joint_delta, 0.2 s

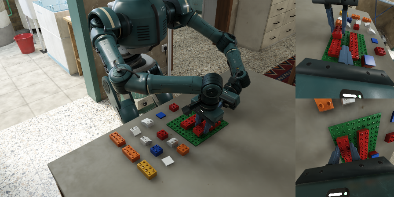R joints 72 20 -68 61 -102 99 129, 549 -132 43, -17 10 -98, -99 1 17, 30. L joints 58 26 -74 73 -54 47 -77, 516 -43 40, -1 -92 -40, -100 1 -1, 0. Torso joints 341. Base. Camera 952 -687 626, -66 50 -56, 63 78 -4

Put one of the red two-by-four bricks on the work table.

R514541510529510520490471 L498497491491492501502500
